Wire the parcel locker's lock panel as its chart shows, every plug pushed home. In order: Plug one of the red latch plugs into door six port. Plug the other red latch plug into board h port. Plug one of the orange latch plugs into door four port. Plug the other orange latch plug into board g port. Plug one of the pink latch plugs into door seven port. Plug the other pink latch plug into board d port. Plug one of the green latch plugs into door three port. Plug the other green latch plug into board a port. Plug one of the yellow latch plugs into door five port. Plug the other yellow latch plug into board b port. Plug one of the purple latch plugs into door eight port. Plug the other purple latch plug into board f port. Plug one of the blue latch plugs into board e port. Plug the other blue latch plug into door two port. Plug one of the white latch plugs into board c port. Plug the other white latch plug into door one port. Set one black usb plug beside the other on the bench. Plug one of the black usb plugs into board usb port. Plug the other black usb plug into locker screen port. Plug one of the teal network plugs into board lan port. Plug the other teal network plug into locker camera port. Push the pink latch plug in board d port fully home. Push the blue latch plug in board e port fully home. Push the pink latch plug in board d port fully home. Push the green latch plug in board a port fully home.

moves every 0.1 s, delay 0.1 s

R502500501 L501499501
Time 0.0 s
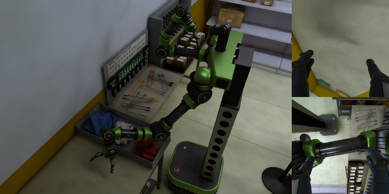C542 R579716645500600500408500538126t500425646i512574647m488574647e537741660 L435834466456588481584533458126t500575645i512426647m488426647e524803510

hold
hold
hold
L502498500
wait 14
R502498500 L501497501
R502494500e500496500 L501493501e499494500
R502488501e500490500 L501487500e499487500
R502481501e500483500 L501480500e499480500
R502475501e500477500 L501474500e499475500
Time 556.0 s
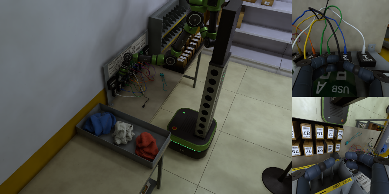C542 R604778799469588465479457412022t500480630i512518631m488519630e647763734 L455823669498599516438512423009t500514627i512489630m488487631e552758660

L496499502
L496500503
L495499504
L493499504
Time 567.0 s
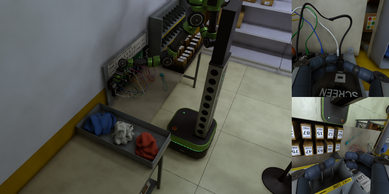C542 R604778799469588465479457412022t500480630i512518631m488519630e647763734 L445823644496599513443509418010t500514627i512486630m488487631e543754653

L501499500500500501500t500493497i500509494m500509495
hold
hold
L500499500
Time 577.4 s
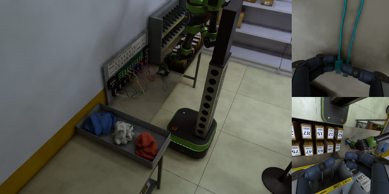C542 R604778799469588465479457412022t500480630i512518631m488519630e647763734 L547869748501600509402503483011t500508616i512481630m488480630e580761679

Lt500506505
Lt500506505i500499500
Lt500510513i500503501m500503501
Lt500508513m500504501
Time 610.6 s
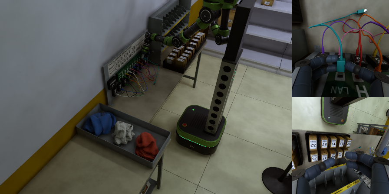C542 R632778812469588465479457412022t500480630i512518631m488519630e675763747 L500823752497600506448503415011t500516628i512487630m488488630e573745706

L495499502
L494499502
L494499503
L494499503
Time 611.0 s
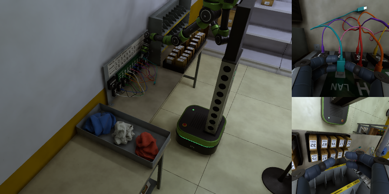C542 R633778812469588465479457412022t500480630i512518631m488519630e675763747 L499823753497600505447503415011t500516628i512487630m488488630e571742708

L493498504t500489494i500509495
L491498504t500488492i500510494m500511494
L491499504t500486491i500511493m500512493
L490498505t500487492
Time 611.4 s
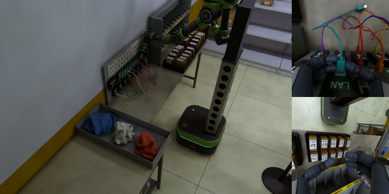C542 R633778812469588465480457412022t500480630i512518631m488519630e675763747 L498823754497600505447503415011t500515627i512487630m488488630e568740710

L490498505i500512494
L490498505m500512494
L494498503
L495498502
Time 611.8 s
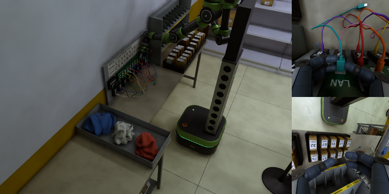C542 R633778812469588465480457412022t500480630i512518631m488519630e675763747 L497823754497600505447503415011t500515627i512487630m488488630e567738711

L499498500
L502498498
hold
L501499499
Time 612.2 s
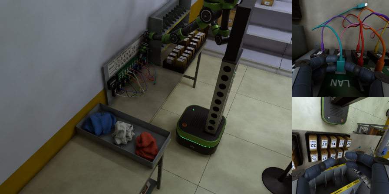C542 R632778812469588465479457412022t500480630i512518631m488519630e675763747 L497823754497600506447503415011t500515627i512487630m488488630e568740710

L500499500
hold
hold
hold
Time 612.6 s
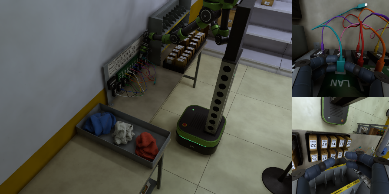C542 R633778812469588465479457412022t500480630i512518631m488519630e675763747 L497823754497600506447503415011t500515627i512487630m488488630e568740710

hold
Lt500493497i500506497m500506497
Lt500500501i500501500m500501500
Lt500502500i500499500m500499500
Lt500503500i500498500m500497500
Lt500503499i500497499m500496499
Lt500505500i500493499m500492499
Lt500505501i500493500m500491500
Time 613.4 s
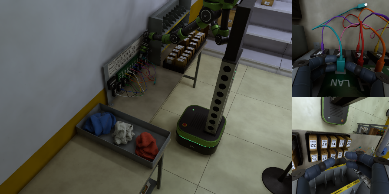C542 R632778812469588465479457412022t500480630i512518631m488519630e675763747 L497823754497600506447503415019t500519627i512483630m488484630e568740710

Lt500503502i500495501m500491501
L503494498i500498501
L508487495
L518483489
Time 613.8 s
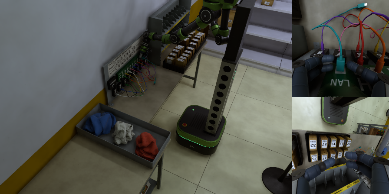C542 R633778812469588465479457412022t500480630i512518631m488519630e675763747 L497823754497600506447503415029t500523629i512478631m488476631e569741709

L531484482m500501500
L544487473501499501500m500503500
L555492464504498504500
L558498454505496506500
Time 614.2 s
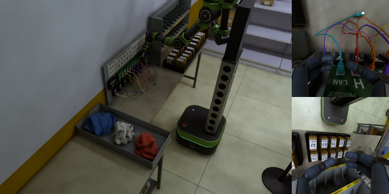C542 R632778812469588465479457412022t500480630i512518631m488519630e675763747 L509817747495600507448503415028t500523629i512478631m488477631e583754698

L556505446506493508500
L548513439505488508500
L540521435503485506500
L531530436499483502500
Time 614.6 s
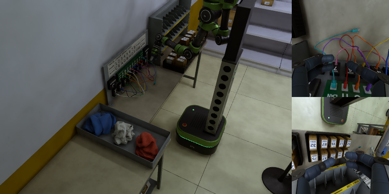C542 R633778812469588465480457412022t500480630i512518631m488519630e675763747 L524820731486598512455504411027t500523629i512478631m488478631e603764678

L524540443495484498500
L517547457494488497500
L511551473495493497500
L506548486
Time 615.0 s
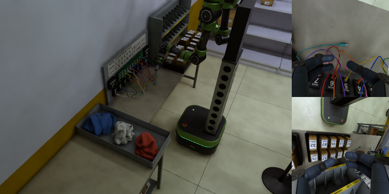C542 R632778812469588465479457412022t500480630i512518631m488519630e675763747 L531833714485599506470501405027t500523629i512478631m488478631e609765672

L503540494
L502528497
L502516498
hold
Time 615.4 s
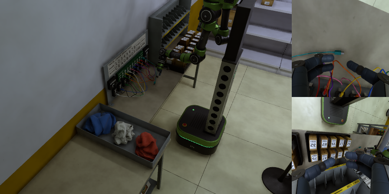C542 R632778812469588465479457412022t500480630i512518631m488519630e675763747 L532846712487599504472500404027t500523629i512478631m488478631e607764673

hold
hold
hold
Lt500497503i500501502m500501502
Lt500484509i500502511m500505511
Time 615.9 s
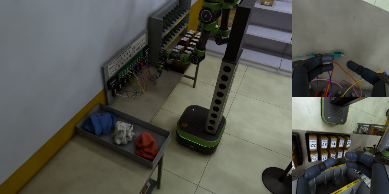C542 R632778812469588465479457412022t500480630i512518631m488519630e675763747 L532847712486599504472500404027t500522630i512478631m488478631e607764673

Lt500467511i500506520m500509520
Lt500453504i500512521m500511521
Lt500450492i500511513m500511514
Li500510505m500509505
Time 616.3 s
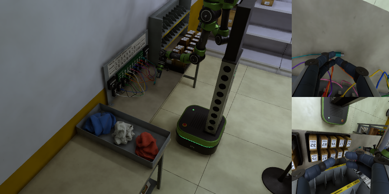C542 R632778812469588465479457412022t500480630i512518631m488519630e675763747 L532847712486599504472500404000t500483643i512480655m488481656e607764673

Li500508500
Lt500489492i500506499m500510498
Lt500494494i500522489m500520491
Lt500508499i500519475m500519476
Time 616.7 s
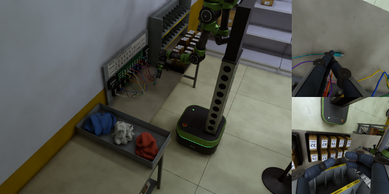C542 R632778812469588465479457412022t500480630i512518631m488519630e675763747 L532847712486599504472500404000t500479643i512478656m488478657e607764673

Lt500516501i500513459m500515458
Lt500519502i500505462m500505457
Lt500518504i500499471m500499470
Lt500517507m500497487
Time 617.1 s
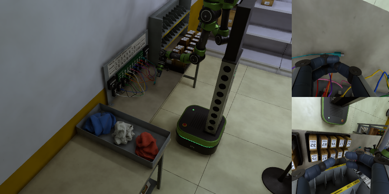C542 R632778812469588465479457412022t500480630i512518631m488519630e675763747 L532847712486599504472500404000t500476630i512487623m488488622e607764673

Lt500518511m500500488
Lt500524516i500501490m500500490
L499500500t500525517i500500490
L498502501m500500491
L496504501t500526518m500500491
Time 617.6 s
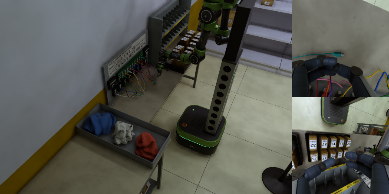C542 R633778812469588465479457412022t500480630i512518631m488519630e675763747 L532847712486599504472500404000t500475625i512485619m488486618e607764674

L496505501m500499491
L496505501t500527519i500500492
L496504501i500500492
L497503500t500528520i500499492m500499492
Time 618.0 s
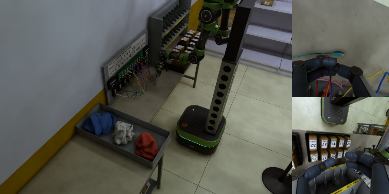C542 R632778812469588465479457412022t500480630i512518631m488519630e675763747 L530848712486599504472500404000t500474624i512485618m488486617e605764675

L497502500t500526519
Lt500525518m500498492
Lt500523518i500499492
Lt500529521
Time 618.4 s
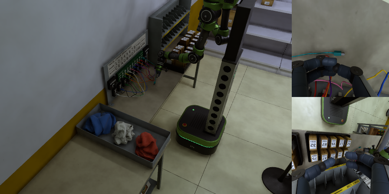C542 R632778812469588465479457412022t500480630i512518631m488519630e675763747 L529849712486599504472500404000t500474623i512484617m488485617e604764676

Lt500526519i500499492m500499492
L501500500t500525519
Lt500530521
Lt500529520i500498496m500498496
Lt500539525i500494506m500494506
Lt500564530i500477523m500477523
Lt500590527i500451530m500451530
Lt500597517i500436523m500436523
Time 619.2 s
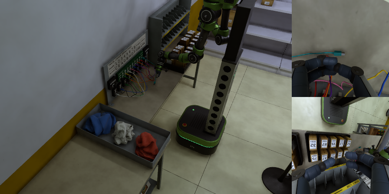C542 R632778812469588465479457412022t500480630i512518631m488519630e675763747 L529849713486599504472500404000t500480632i512487628m488488628e604764676

Lt500591512m500434514
Lt500543489i500472498m500469498
Li500493498
Lt500507497
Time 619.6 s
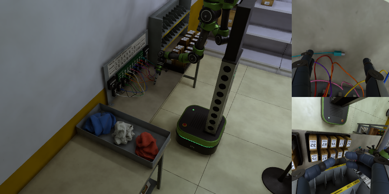C542 R632778812469588465479457412022t500480630i512518631m488519630e675763747 L529849713486599504472500404126t500574647i512423647m488423647e604764676

L501500500501501500500t500502500i500501500m500501500
L503501506501504500500t500499501i500501500
L507502513502508499500i500501500
L511504522503514499500i500501500
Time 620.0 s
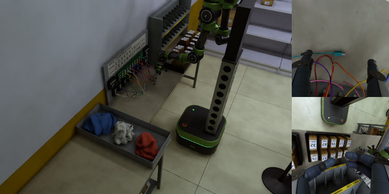C542 R632778812469588465479457412022t500480630i512518631m488519630e675763747 L530850714487599505469500405126t500578645i512424647m488425647e604764676

L514506529503518498500t500499500m500501499
L516507532504520498500t500499500
L515507533504520498500
L512510529503516498500
